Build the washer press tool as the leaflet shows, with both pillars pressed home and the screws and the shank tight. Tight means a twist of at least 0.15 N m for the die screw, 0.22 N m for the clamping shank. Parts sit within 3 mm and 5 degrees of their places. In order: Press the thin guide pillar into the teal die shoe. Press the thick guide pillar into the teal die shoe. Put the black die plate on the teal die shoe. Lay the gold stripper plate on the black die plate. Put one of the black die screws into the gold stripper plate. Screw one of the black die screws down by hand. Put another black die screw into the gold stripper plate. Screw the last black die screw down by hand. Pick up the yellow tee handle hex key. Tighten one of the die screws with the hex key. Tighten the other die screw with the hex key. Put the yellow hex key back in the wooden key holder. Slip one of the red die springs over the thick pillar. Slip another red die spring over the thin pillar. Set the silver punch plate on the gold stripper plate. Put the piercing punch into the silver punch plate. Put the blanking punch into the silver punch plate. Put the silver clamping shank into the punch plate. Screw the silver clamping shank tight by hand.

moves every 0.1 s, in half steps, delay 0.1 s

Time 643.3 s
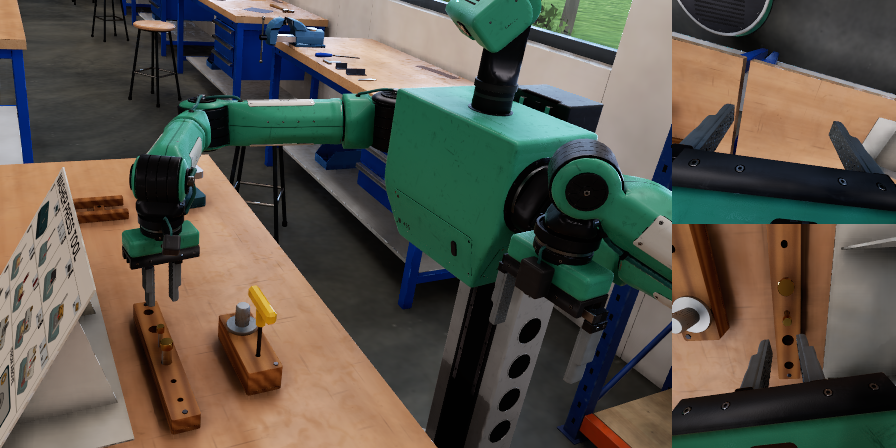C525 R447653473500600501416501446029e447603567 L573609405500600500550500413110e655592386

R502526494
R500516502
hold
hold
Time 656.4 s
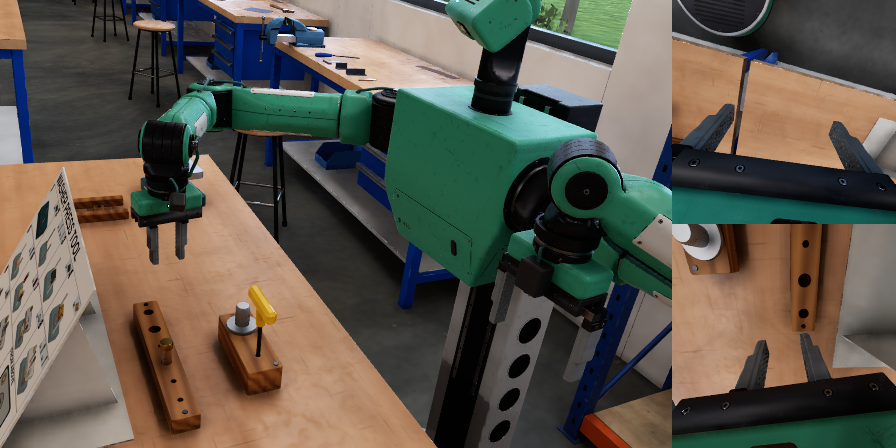C525 R445647491500600501417501444037e446600587 L573609405500600500550500413110e655592386

R524512393
R519512403
R516514411
R515518423498498502500
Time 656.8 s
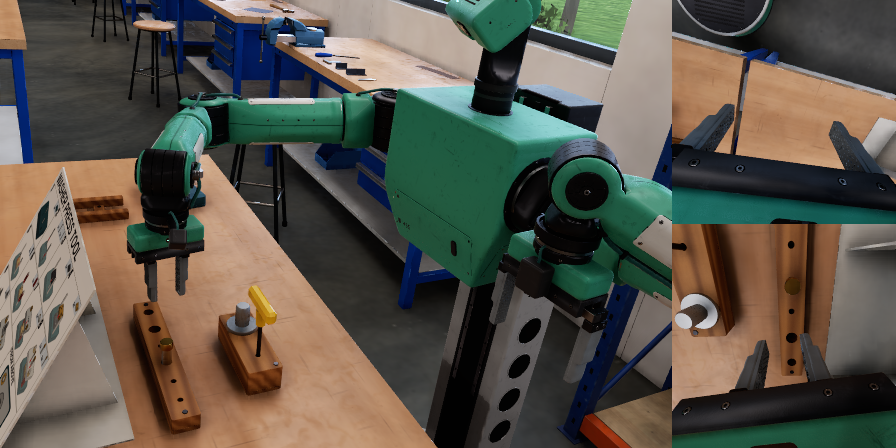C525 R449650471500600501417501444037e448602564 L573609405500600500550500413110e655592386

R514526447
R510530469
R503526488
R500520500
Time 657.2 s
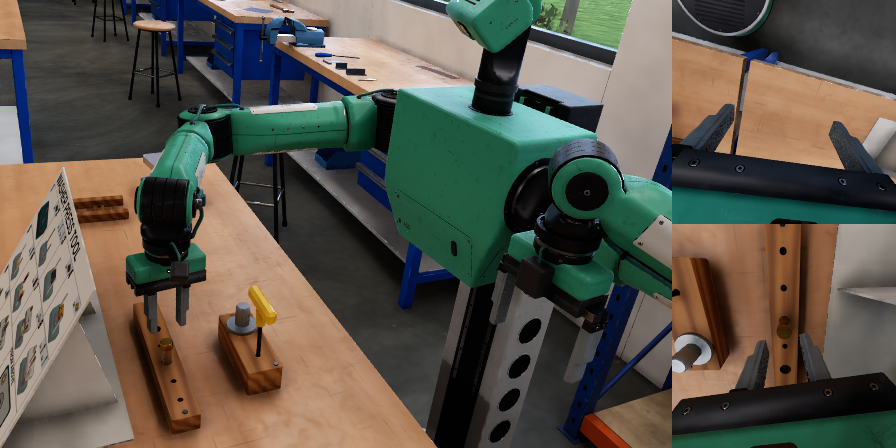C525 R451656462500600501417500444037e450604556 L573609405500600500550500413110e655592386

R500510504
hold
hold
hold
R500498504
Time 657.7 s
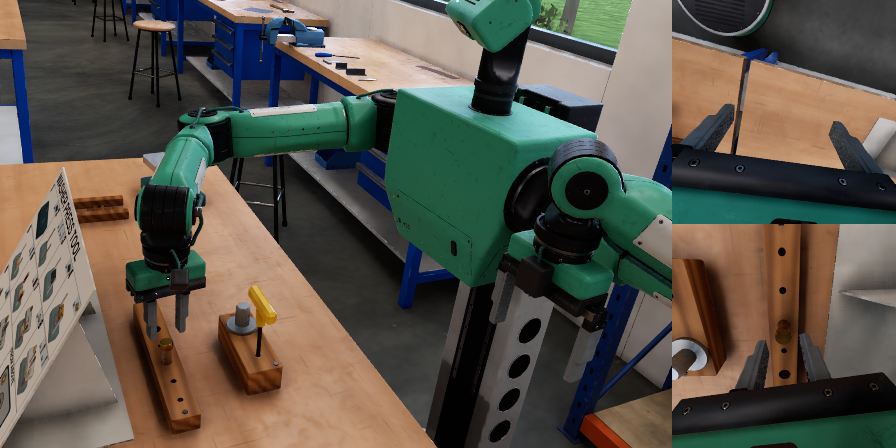C525 R451657462500600500417500444037e450605556 L573609405500600500550500413110e655592386

R498500506
hold
hold
R502498504
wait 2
